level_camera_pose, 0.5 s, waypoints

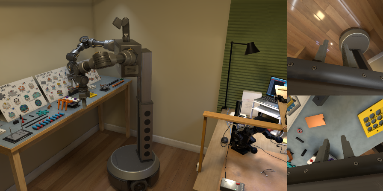R -700 756 2236, 0 100 0, 83 0 55, 29. L -434 700 1578, 0 100 0, -9 0 100, 34. Base. Camera 900, 0 36 93, 100 0 0
R325689809500600500583500555029 L392675644500600500491500600034 B500500500

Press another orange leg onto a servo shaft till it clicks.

R318696852499600500542501591029
